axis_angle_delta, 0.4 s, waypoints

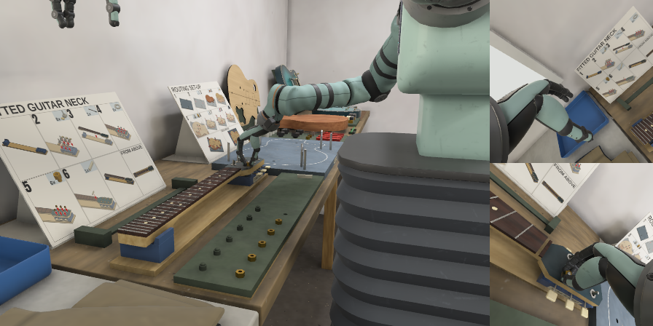R 440 -284 57, 0 2 -100, 98 -19 -1, 4, tips 12 31 104, 19 47 105, 5 50 105. L 500 254 390, 1 0 -100, -100 0 -1, 70, tips 12 2 105, 18 -80 105, 3 -81 105. Base. Camera 78 774 329, 32 -92 -24, -94 -33 0

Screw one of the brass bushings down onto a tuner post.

right position: 0.2 -0.1 0.1; rotation: -0.02 0.00 -1.00 49.8; gripper: 0.0; thumb: 0.1 0.6 -0.2; index: -0.1 -0.2 -0.1; middle: 0.0 -0.4 -0.2
left position: 0.1 0.1 -0.1; rotation: -0.46 0.89 -0.03 0.1; thumb: 0.0 0.0 0.0; index: 0.0 0.0 0.0; middle: 0.0 0.0 0.0
base: 0.0 0.0 0.0
